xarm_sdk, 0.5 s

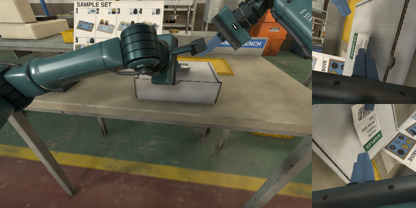R 608 -82 129, 16 64 -75, 18 73 66, 0. L 536 0 101, 83 -32 -46, -49 -1 -87, 0. Base. Head 7 36. Camera 116 11 262, 81 10 -58, 12 -99 0
right.set_servo_cartesian([607.6, -82.4, 128.6, 138.7, -0.2, 166.2])
right.set_gripper_position(0)
left.set_servo_cartesian([535.5, 0.1, 100.8, -118.0, -9.3, -106.2])
left.set_gripper_position(2)
base.move(0.0, 0.0, 0.0)
head.move(7.0, 35.6)

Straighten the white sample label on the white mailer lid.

right.set_servo_cartesian([610.1, -66.4, 124.4, 138.5, 0.3, 166.7])
left.set_servo_cartesian([535.7, 0.0, 100.9, -118.0, -9.4, -106.2])
left.set_gripper_position(0)
